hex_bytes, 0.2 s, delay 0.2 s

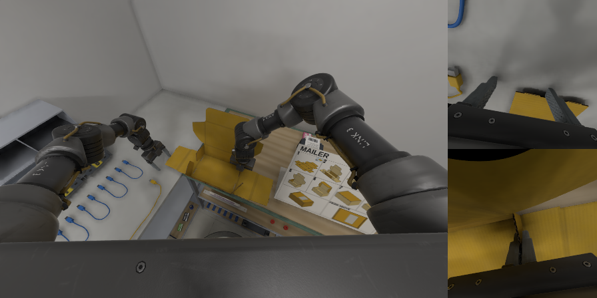R 92 692 370, 5 99 13, 92 0 -39, 2. L -345 736 437, 27 96 -12, 39 0 92, 90. Base. Head -1 54. Camera 754, 0 81 58, 100 0 0

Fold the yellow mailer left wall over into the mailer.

800800800800800800FF880C7FC8298008008002E4800800800800800
